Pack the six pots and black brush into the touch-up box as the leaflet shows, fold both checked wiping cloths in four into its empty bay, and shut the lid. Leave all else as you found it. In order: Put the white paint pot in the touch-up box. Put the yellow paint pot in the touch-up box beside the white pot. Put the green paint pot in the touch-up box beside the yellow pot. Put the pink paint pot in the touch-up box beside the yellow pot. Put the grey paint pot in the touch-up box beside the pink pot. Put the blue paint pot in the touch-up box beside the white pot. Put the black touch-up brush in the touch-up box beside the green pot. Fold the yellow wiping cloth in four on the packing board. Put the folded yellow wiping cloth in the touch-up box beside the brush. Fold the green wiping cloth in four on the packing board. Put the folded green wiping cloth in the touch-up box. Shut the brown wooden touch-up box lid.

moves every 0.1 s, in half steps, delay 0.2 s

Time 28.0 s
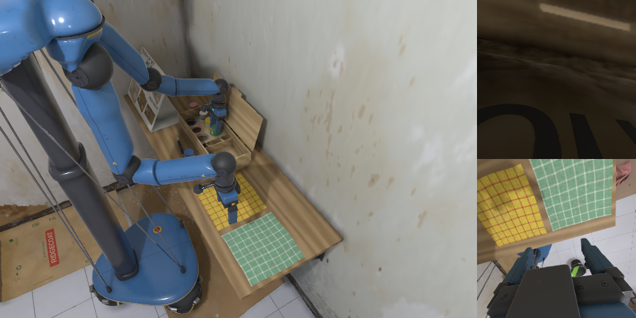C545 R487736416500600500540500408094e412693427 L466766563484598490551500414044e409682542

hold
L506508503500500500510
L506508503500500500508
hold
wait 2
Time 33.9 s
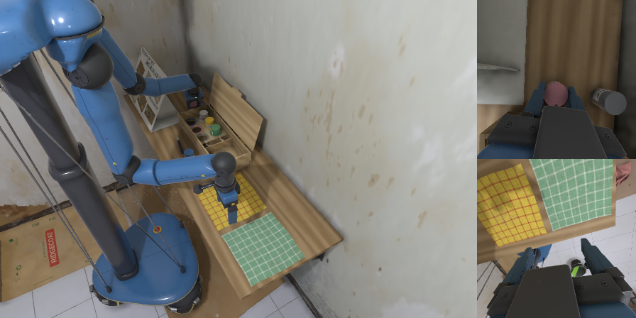C545 R487736416500600500540500408094e412693427 L433768616484591538592500540044e390688545

L504432502500518500500
L506422501500530500500
L511424493500534500500
L518436481500536502500
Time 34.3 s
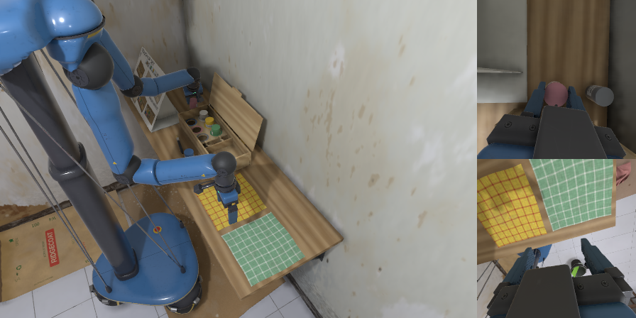C545 R487736416500600500540500408094e412693427 L433756616488591539595500530044e385691540

L530464458500536502500
L539488441500536500500
L533502443500538500500
L520504452500538500500
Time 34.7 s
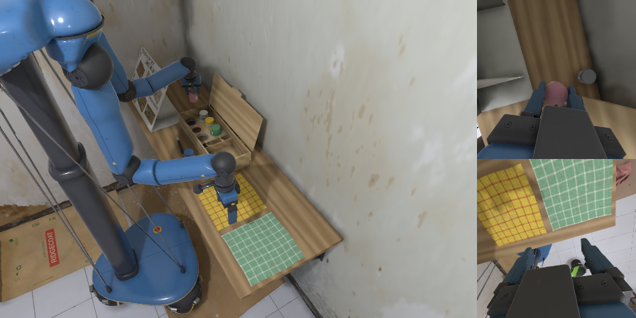C545 R487736416500600500540500408094e412693427 L437744609499591541600500503044e380692534

L510504457498536500500
L506504458498536500500
L508504457500536500500
L508504457500536500500
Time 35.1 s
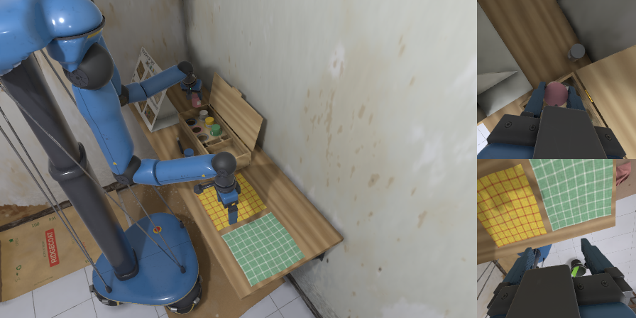C545 R487736416500600500540500408094e412693427 L441743598511591539597500474044e373693528

L506506456500538500500
L506504454500538500500
L506504454500536500500
L506504454500536500500
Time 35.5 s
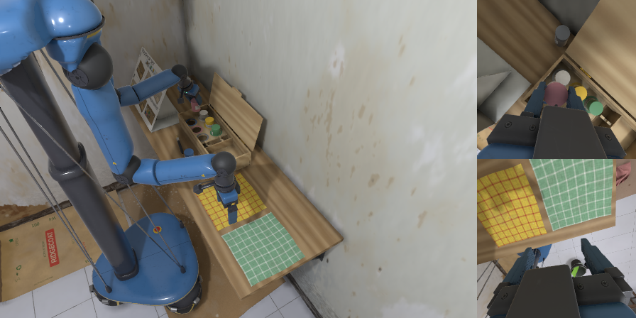C545 R487736416500600500540500408094e412693427 L442744588521591535585500447044e366693523

L506504454500536500500
L506504456498536500500
L505508460498536500500
L505516466500532500500
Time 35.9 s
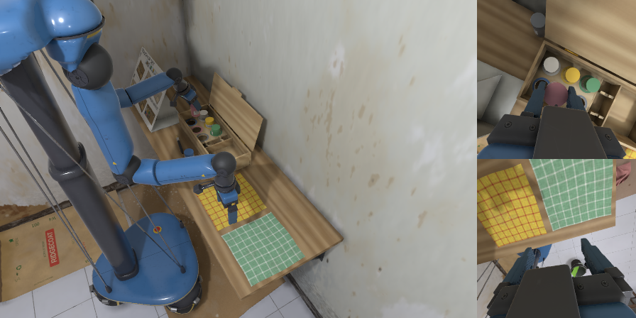C545 R487736416500600500540500408094e412693427 L443744577530591528567500426044e360693520

L504536476500520500500
L501556484500510500500
L501560492
L502552498
